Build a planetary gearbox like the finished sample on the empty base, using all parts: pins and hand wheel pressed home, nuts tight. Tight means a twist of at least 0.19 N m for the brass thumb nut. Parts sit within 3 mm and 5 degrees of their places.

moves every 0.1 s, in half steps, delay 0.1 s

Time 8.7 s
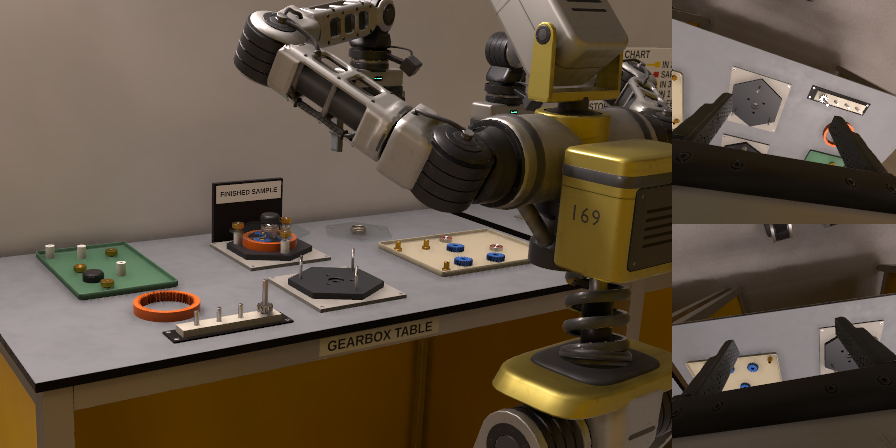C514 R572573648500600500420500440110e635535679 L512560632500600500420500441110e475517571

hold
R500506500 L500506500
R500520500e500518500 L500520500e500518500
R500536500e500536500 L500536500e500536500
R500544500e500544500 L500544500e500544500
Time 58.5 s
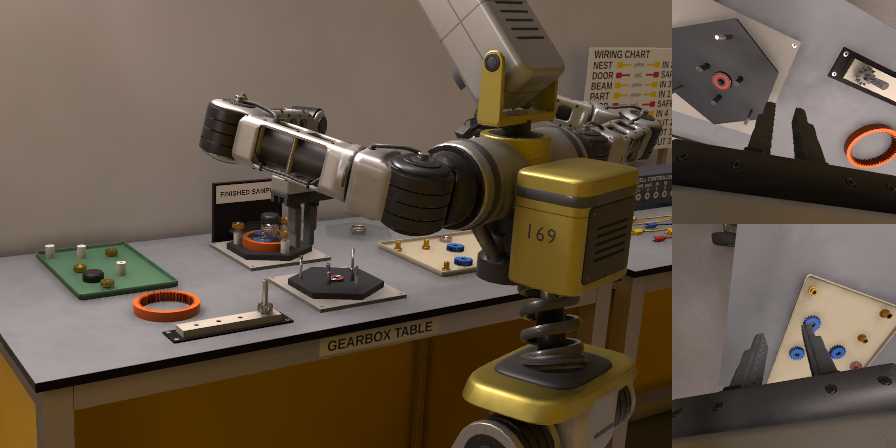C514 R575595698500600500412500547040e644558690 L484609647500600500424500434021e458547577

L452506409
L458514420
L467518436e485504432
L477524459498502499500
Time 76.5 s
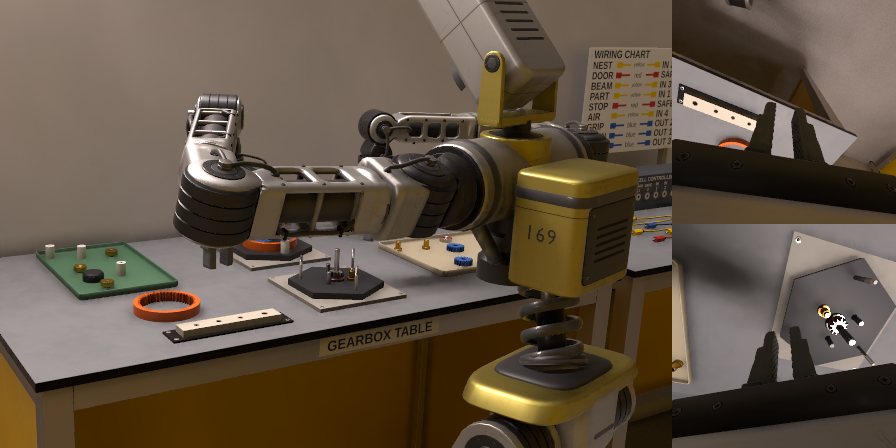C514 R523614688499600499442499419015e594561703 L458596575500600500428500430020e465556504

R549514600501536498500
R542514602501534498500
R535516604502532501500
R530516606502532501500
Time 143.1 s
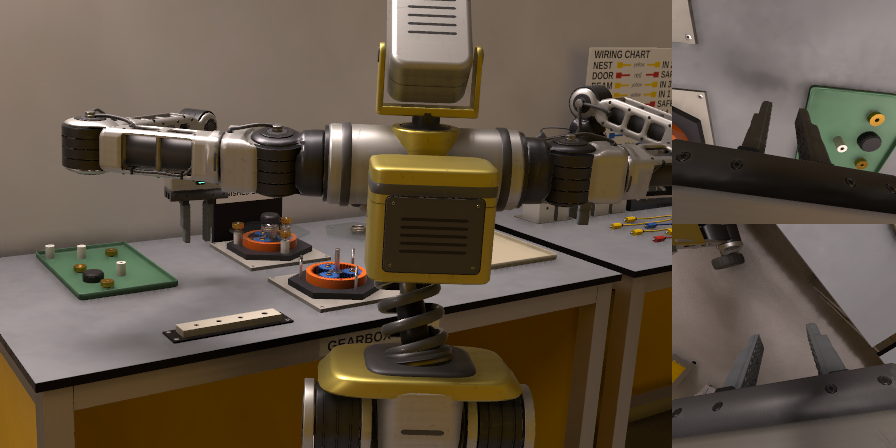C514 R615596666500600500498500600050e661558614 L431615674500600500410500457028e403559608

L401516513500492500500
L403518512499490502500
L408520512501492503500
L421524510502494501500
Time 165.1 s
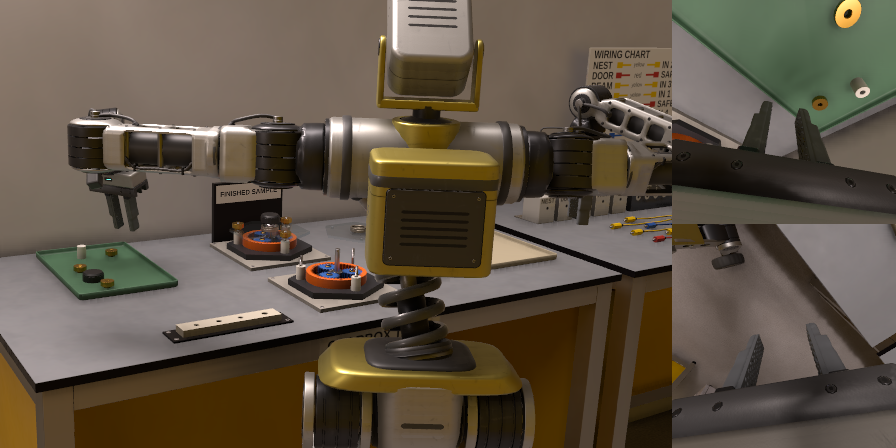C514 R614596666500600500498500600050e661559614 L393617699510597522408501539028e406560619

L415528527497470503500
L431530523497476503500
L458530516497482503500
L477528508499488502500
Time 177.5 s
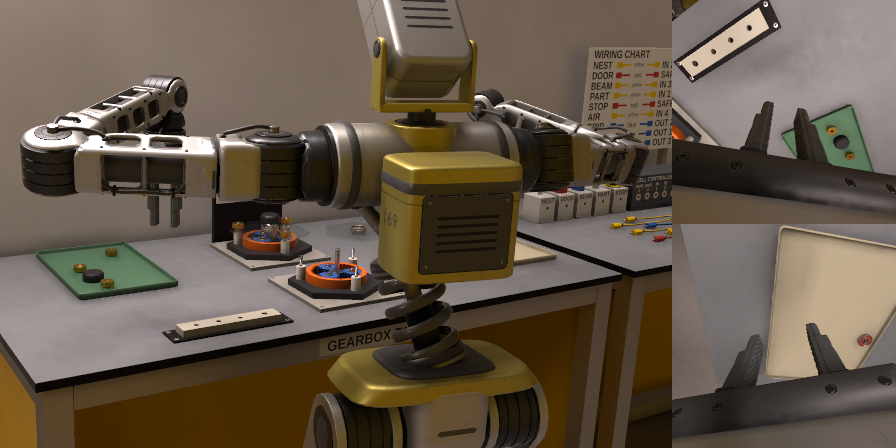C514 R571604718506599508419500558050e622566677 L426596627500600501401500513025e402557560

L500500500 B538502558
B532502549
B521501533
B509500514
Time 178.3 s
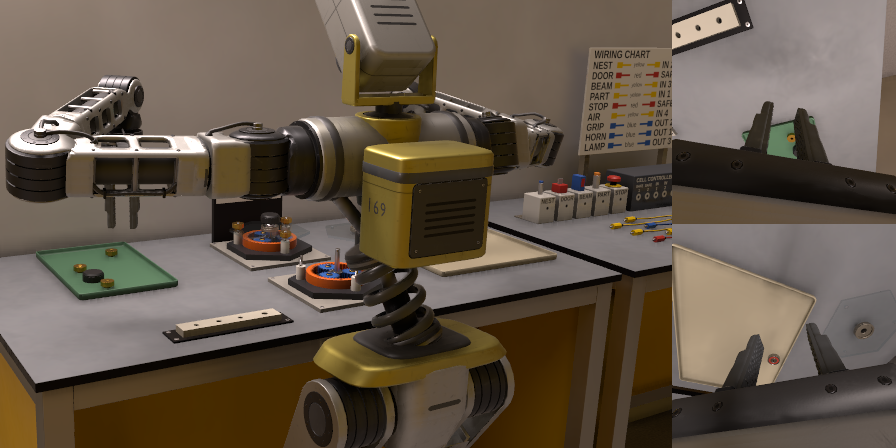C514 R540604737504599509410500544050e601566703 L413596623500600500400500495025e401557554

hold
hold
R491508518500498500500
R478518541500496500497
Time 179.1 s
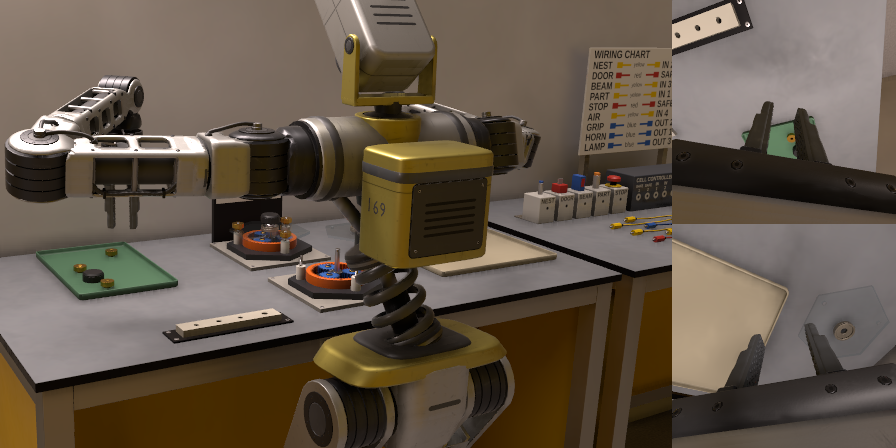C514 R531612754504600509407500537047e587569708 L413596623500600500400500495025e401557554

R450544590503490499500
R452548586503490499500
R458548576502490501500
R468546561502492501500
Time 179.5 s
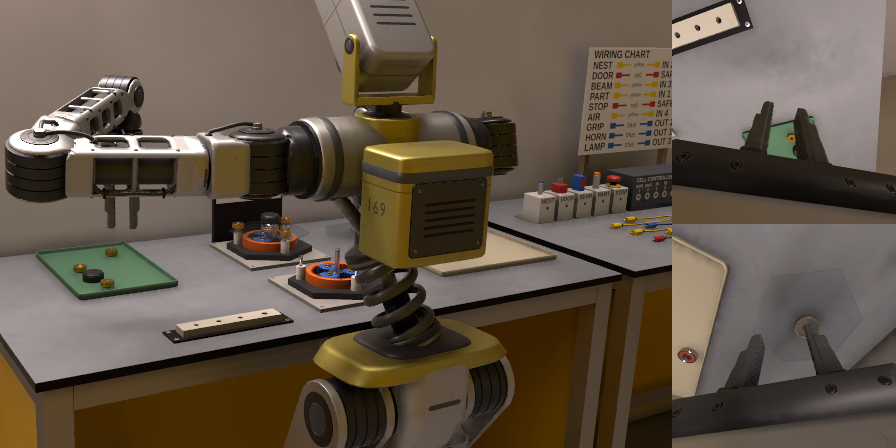C514 R520622772503600509405500531047e564570711 L413596623500600500400500495025e401557554

R481540538502494501500
R490532520
R496518509503498499500
hold
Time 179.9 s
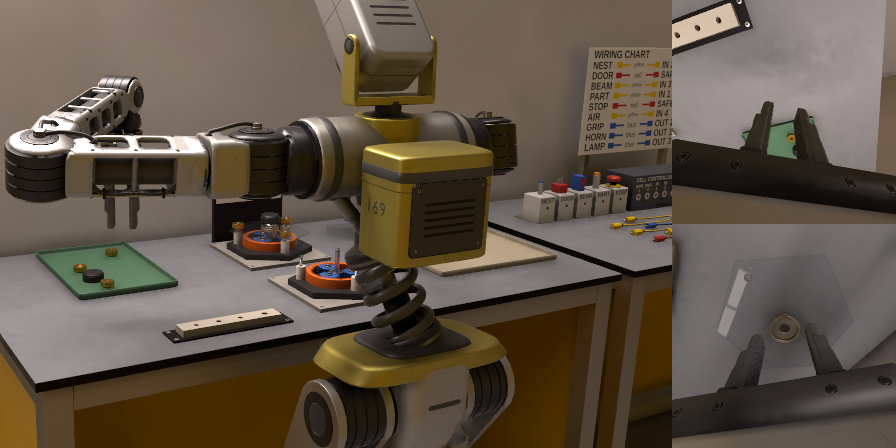C514 R518629777503600509404500528047e553570710 L413596623500600500400500495025e401557554

hold
hold
R500506500
R500514500501500503500
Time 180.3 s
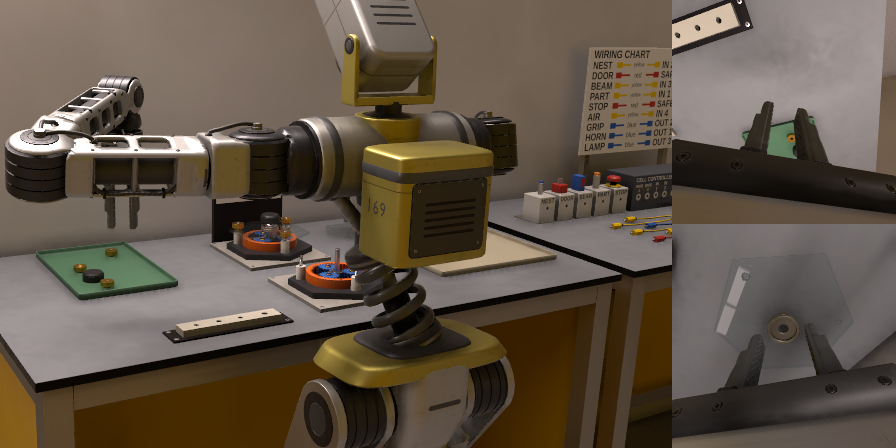C514 R518629778503599510404500527047e553570710 L413596623500600500400500495025e401557554

R500520500
R501520503
R500514500
hold
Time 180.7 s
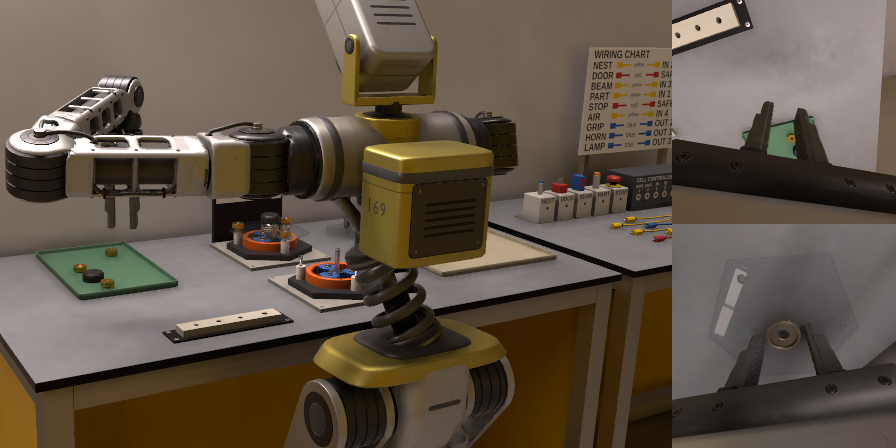C514 R518633778502599510404499527047e553572710 L413596623500600500400500495025e401557554

hold
R500500500500500500460
R499500502500500500460
R499500502500500500460
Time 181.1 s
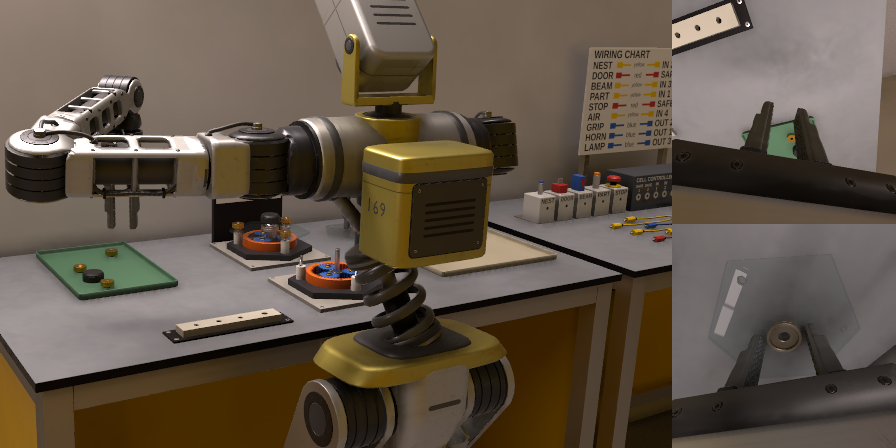C514 R518633778502599510404499527037e553572710 L413596623500600500400500495025e401557554

R500500500500500500490
R500500500500500500490
R500500500500500500490
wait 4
R500480500
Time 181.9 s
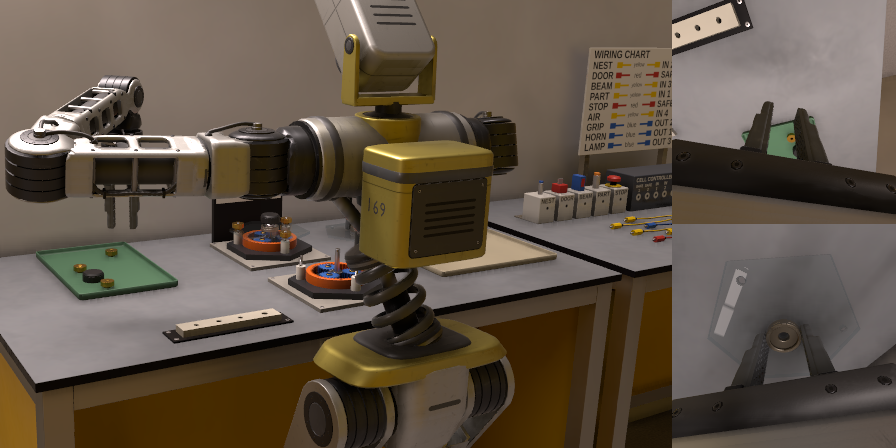C514 R518633778502599510404499527038e553572710 L413596623500600500400500495025e401557554

R499458497
R497434486500496500500
R496422471500492500500
R493428446500488500500
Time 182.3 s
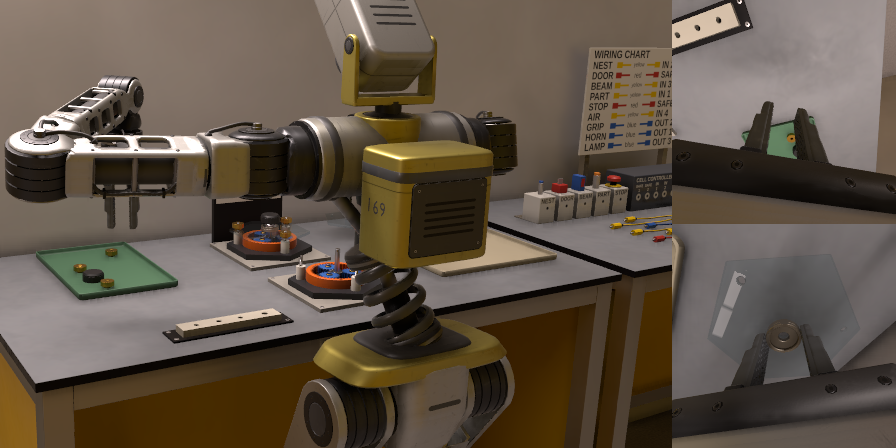C514 R517621775502599511403499524038e560568711 L413596623500600500400500495025e401557554

R489444423497488501500
R486460407498488499500
R484472395498488499500
R485482389498488499500
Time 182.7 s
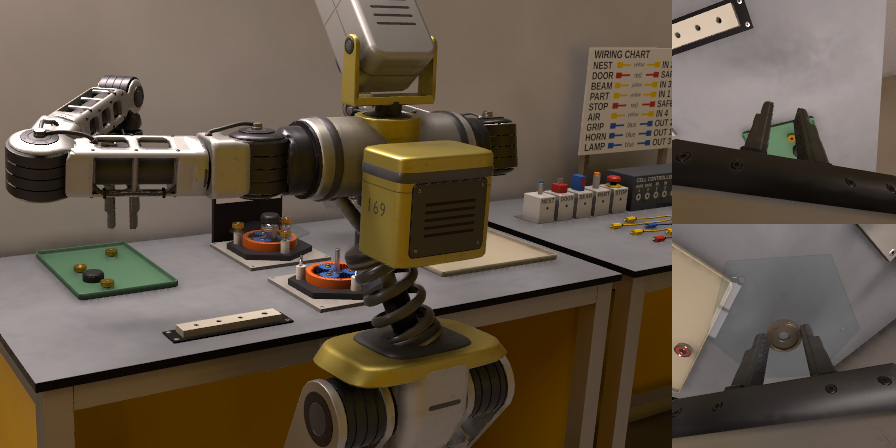C514 R515611756501599511401500515038e574568711 L413596623500600500400500495025e401557554

R485488389497488501500
R483490388497486501500
R483490388498486499500
R482490390498488499500
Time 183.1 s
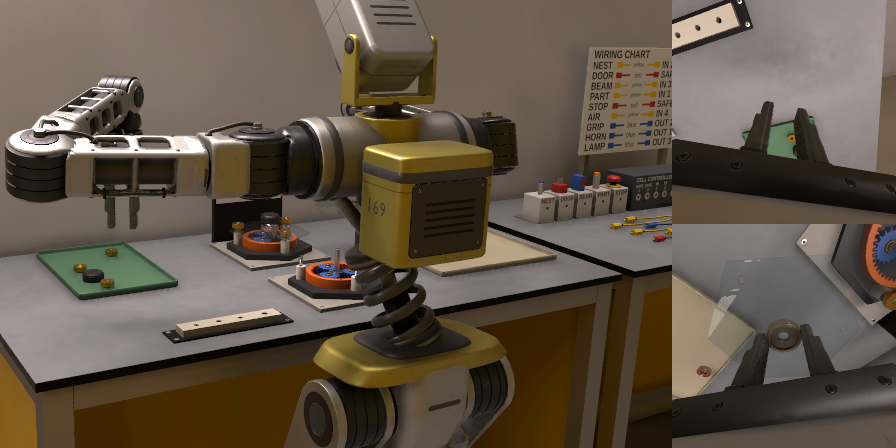C514 R512609732500599511400500505038e580569710 L413596623500600500400500495025e401557554

R482490390498488499500e504490501
R483490388498488499500e494482504
R483490388499488502500e485478505
R481492388497486501500e474482507
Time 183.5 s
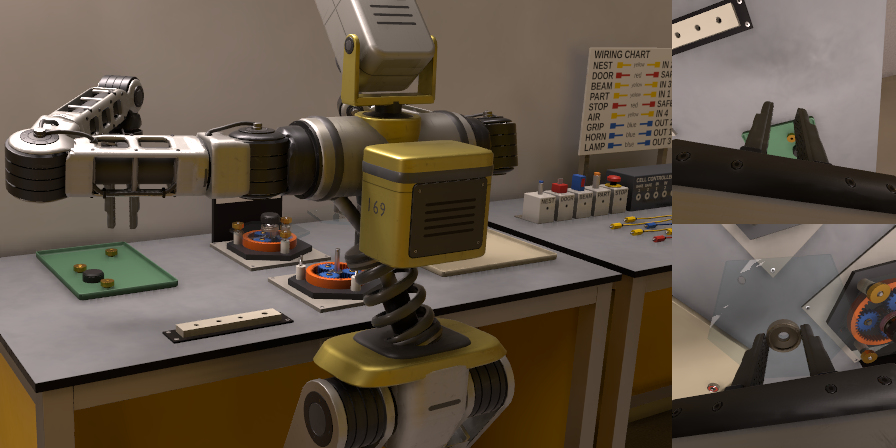C514 R508607709499599511400499497038e579567711 L413596623500600500400500495025e401557554

R483492388498486499500e460476508
R482492390498486499500e448476508
R482496390499488502500e444478506
R483504399497488501500e440474505
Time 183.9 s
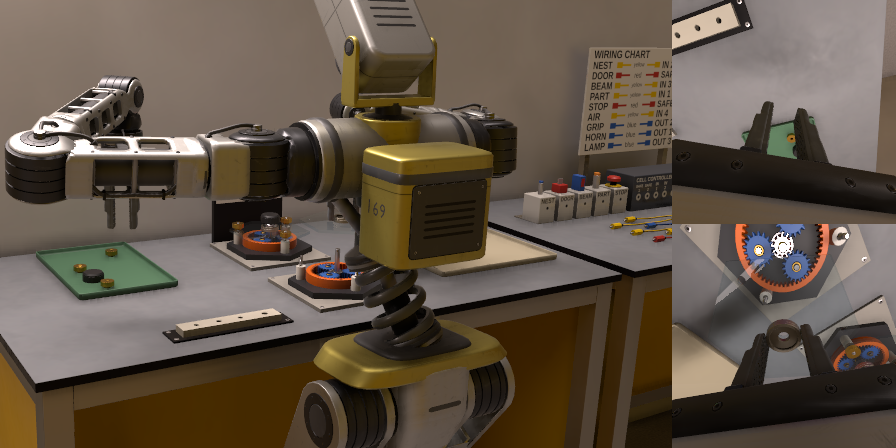C514 R506606688498599511401500488038e573563712 L413596623500600500400500495025e401557554

R485510415498490499500
R490520443498492499500
R493522467
R498518484
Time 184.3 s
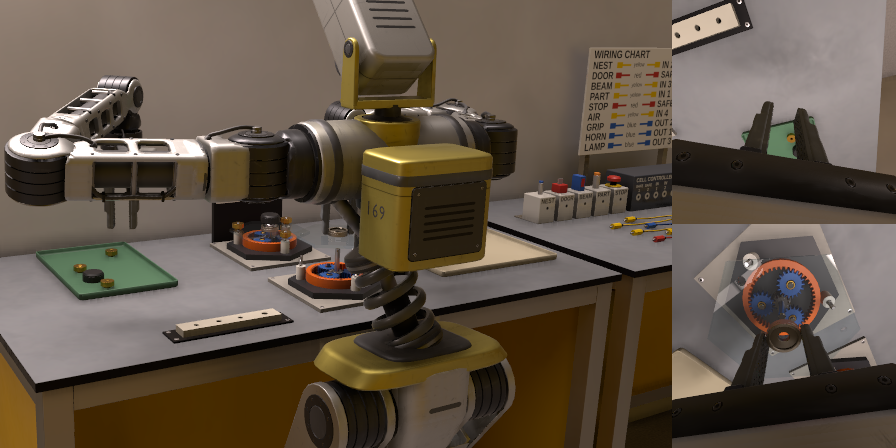C514 R503609672498599510402500481038e560561712 L413596623500600500400500495025e401558554

R498510495500498500500
hold
hold
hold
R503504499
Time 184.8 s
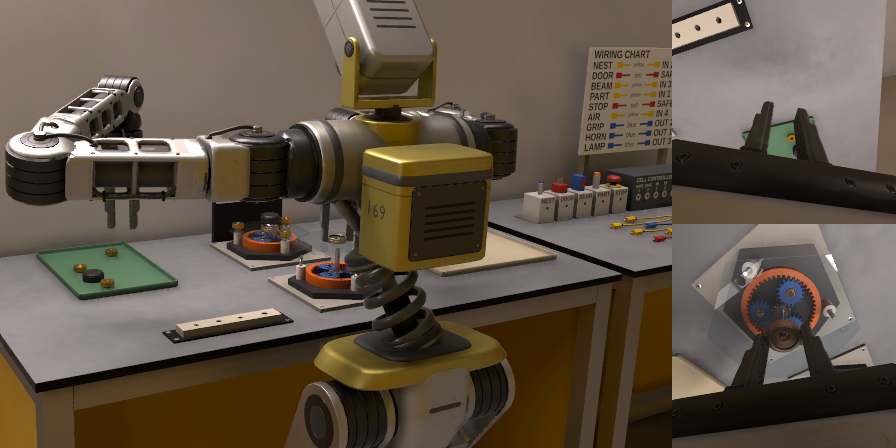C514 R503611671498599510402500480038e559562712 L413596623500600500400500495025e401558554

R503510499
R503510499
R501506498
R500504500
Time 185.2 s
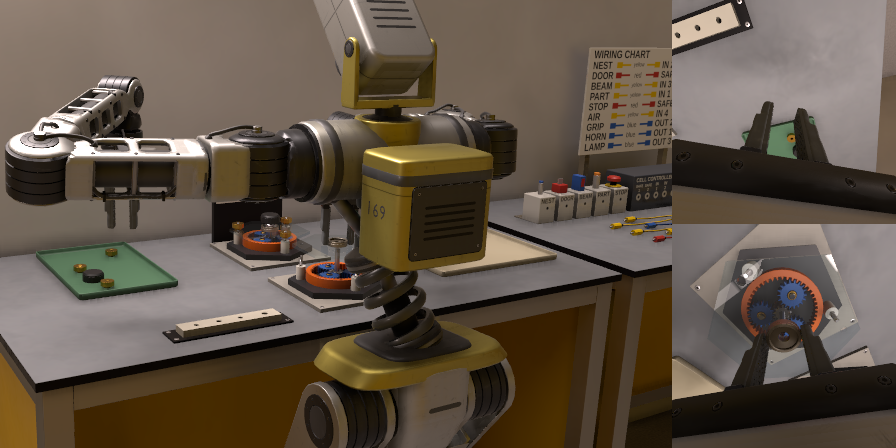C514 R503613671497599510402500480038e560563712 L413596623500600500400500495025e401558554

R500506500
hold
hold
hold
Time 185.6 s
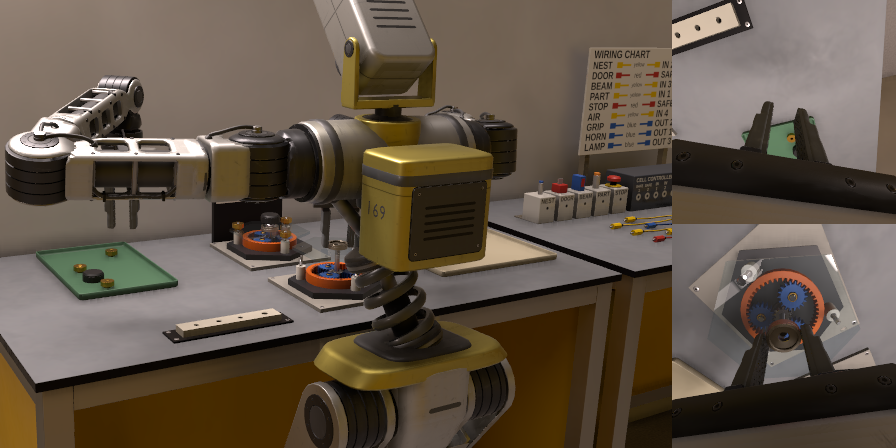C514 R503614671498599510402500480038e560564712 L413596623500600500400500495025e401558554

R500508500
R500516500
R500514500
R500508500
R500506500
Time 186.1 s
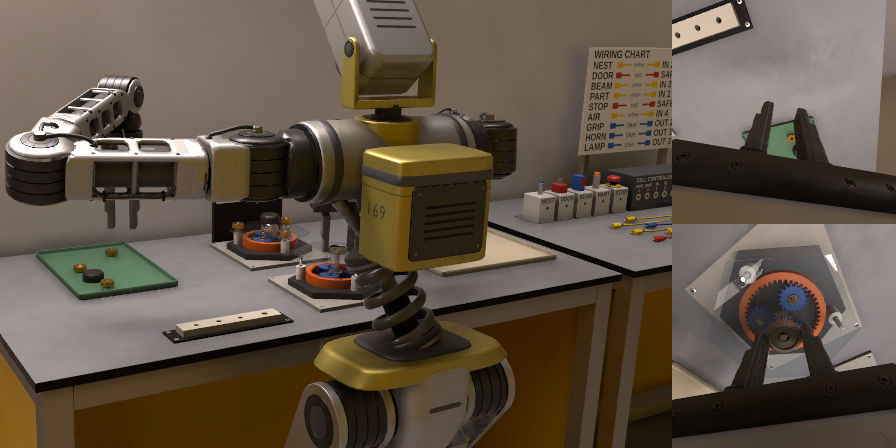C514 R503616671498599510402500480038e560565712 L413596623500600500400500495025e401558554

R500504500
R500502500
hold
hold
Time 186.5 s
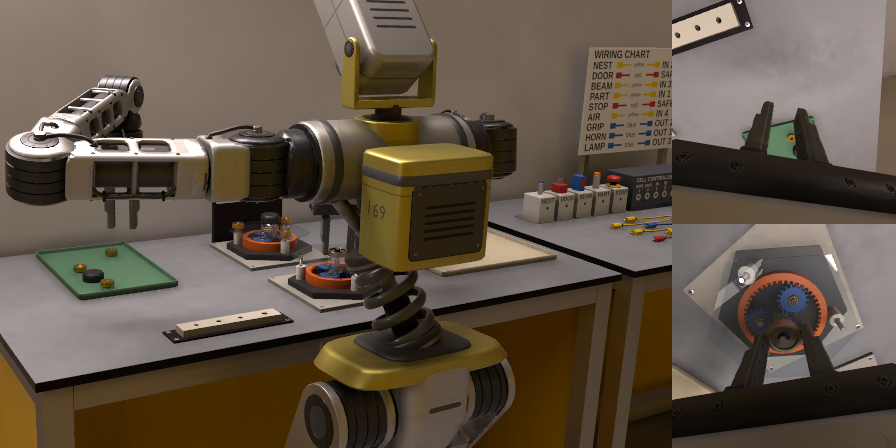C514 R503617671498599510402500480038e560566712 L413596623500600500400500495025e401558554

hold
R500510500
R500520500
R500522500
R500516500
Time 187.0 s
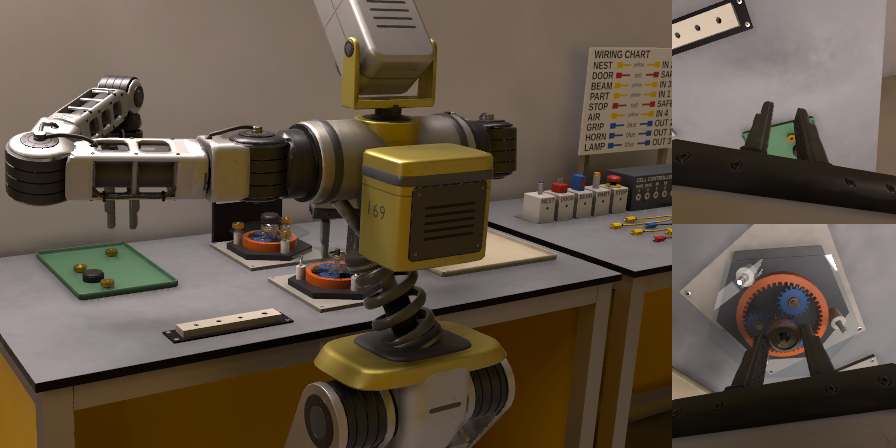C514 R503620671498599510402500480038e560568712 L413596623500600500400500495025e401558554

R500508500
hold
hold
R500502500500500500510
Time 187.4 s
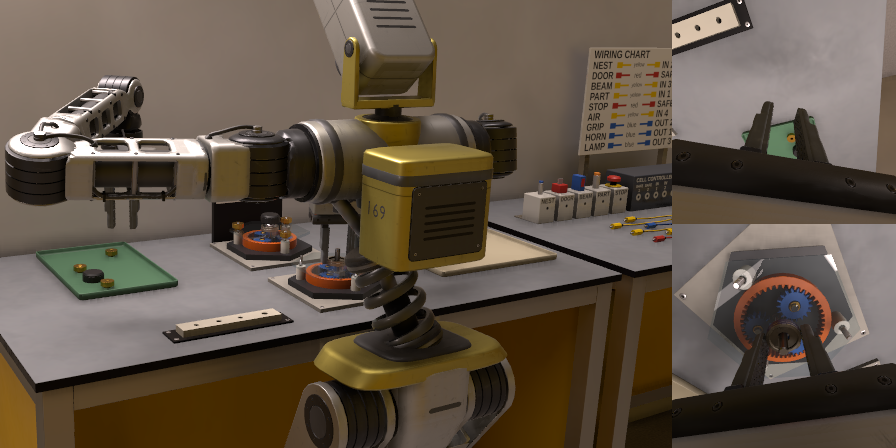C514 R503622671498599510402500480038e560568712 L413596623500600500400500495025e401558554

hold
hold
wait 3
R500490500
R500480500
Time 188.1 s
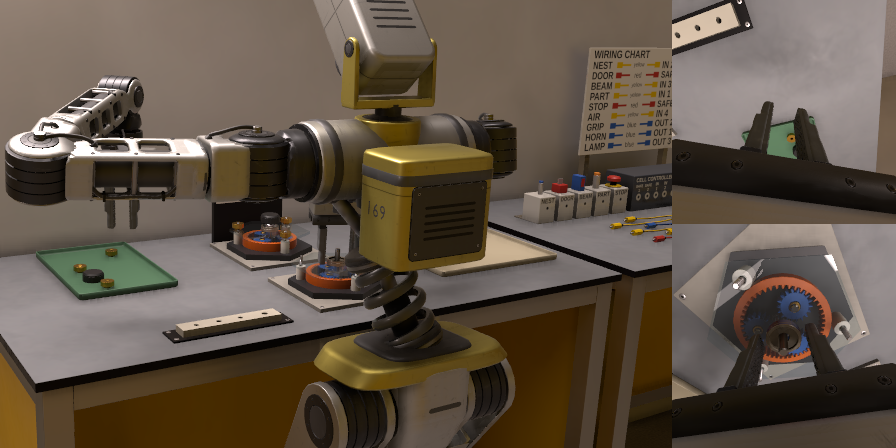C514 R503622671498599510402500480048e560568712 L413596623500600500400500495025e401558554

R500470500
R502462501
R509448510500502500500
R519436524498504499489
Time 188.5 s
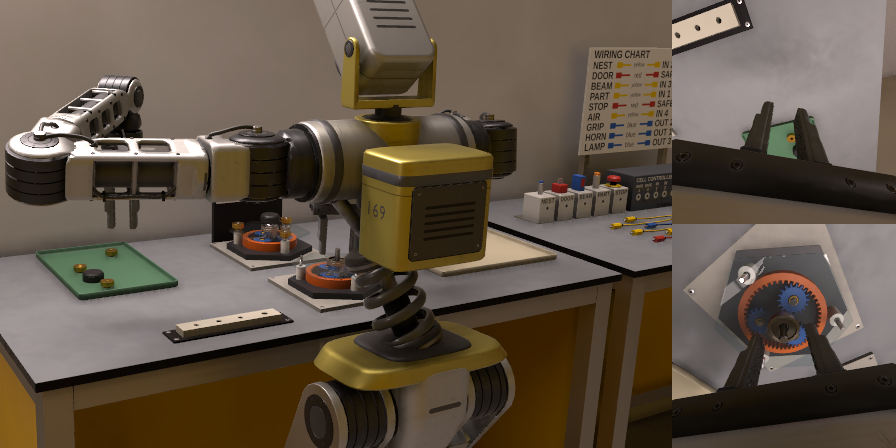C514 R504615671497599510402499480048e561564712 L413596623500600500400500495025e401558554

R536446550498504499500
R552468571498504499500
R561490581496504499500
R562506584496504499500
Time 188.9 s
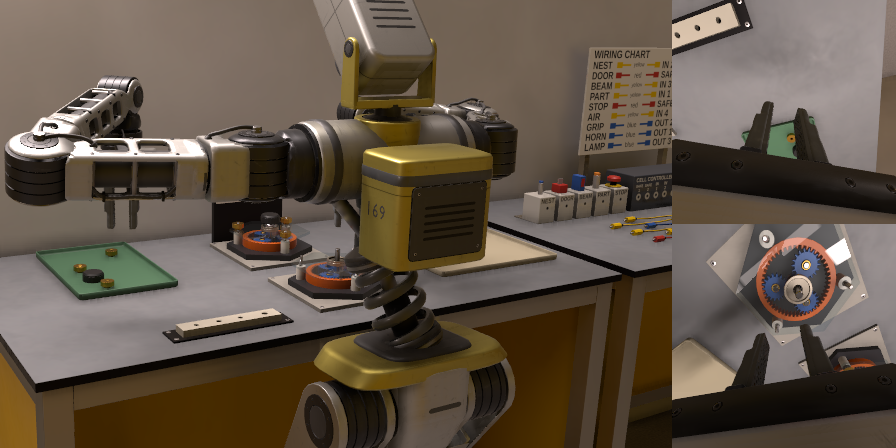C514 R512605683498600509401499483037e580560711 L413596623500600500400500495025e401558554

R561516586498504499500
R560520585498504499500
R560522583498504499500
R560522583498506499500
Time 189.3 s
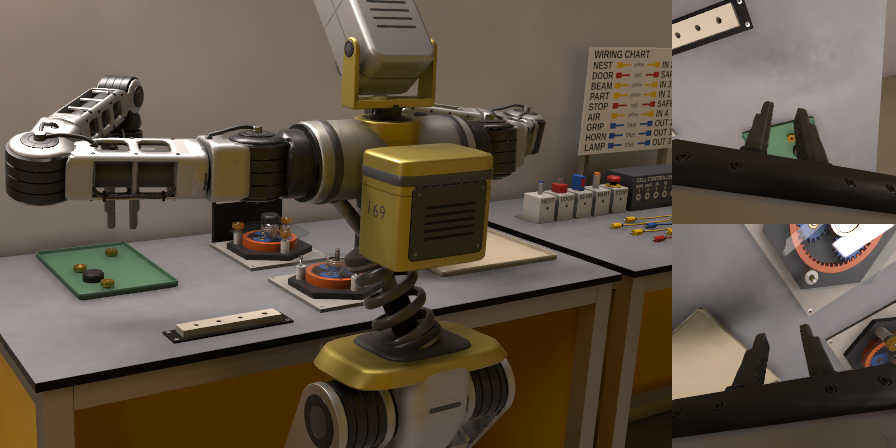C514 R525608702498600506401499486037e599562704 L413596623500600500400500495025e401558554

R560522583
R561520586498504499500
R562520584498504499500
R560522583498504499500
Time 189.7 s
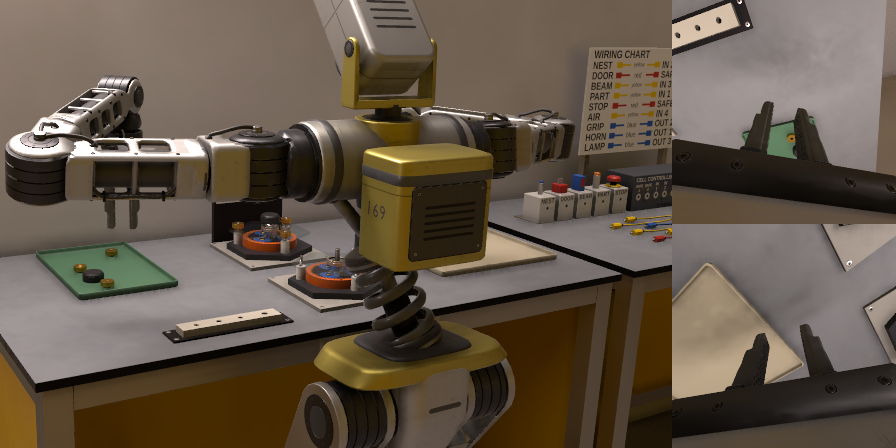C514 R538613720499600504401499490037e609563698 L413596623500600500400500495025e401558554

R560522583498504499500e518494487
R560520583498504499500
R560520583498506499500
R560524583
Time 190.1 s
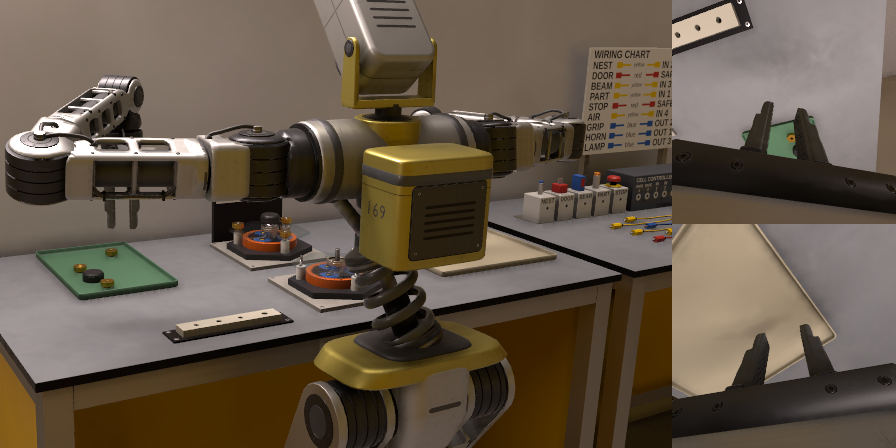C514 R550617736499600502400499492037e612562696 L413596623500600500400500495025e401558554

R558528582500504500500
R555530579498504499500
R547532567498504499500
R536534552
